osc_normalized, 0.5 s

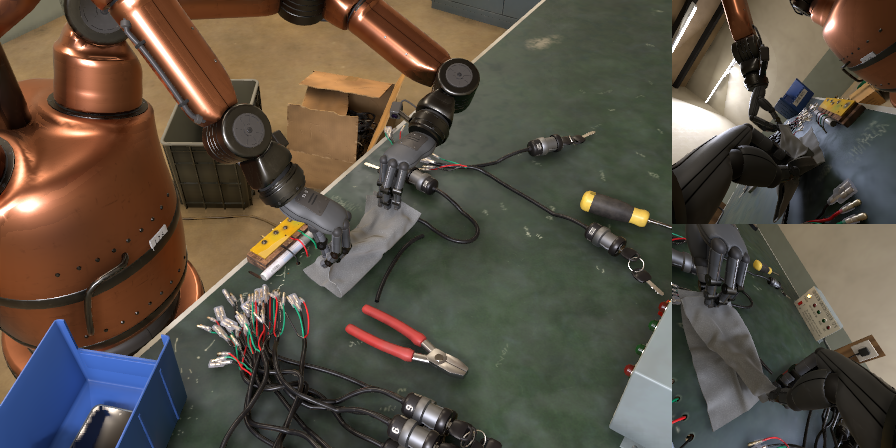R 496 129 74, 2 0 -100, 95 31 2, 0, tips 11 34 105, 16 43 106, 3 42 106, -10 38 102. L 481 284 48, 1 -50 -87, -3 87 -50, 0, tips 11 -33 105, 15 -44 106, 4 -42 106, -10 -38 102. Camera 933 -371 755, -47 55 -69, 79 61 -5

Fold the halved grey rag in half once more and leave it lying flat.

[-0.181, 0.016, -0.118, -0.117, 0.428, -0.047, 1.00, 0.000, 0.000, 0.000, 0.000, 0.000, 0.000, 0.000, 0.000, 0.000, 0.000, 0.000, 0.000, 0.000, 0.000, 0.000, 0.000, 0.000, 0.000, 1.00, 0.000, 0.000, 0.000, 0.000, 0.000, 0.000, 0.000, 0.000, 0.000, 0.000, 0.000, 0.000]
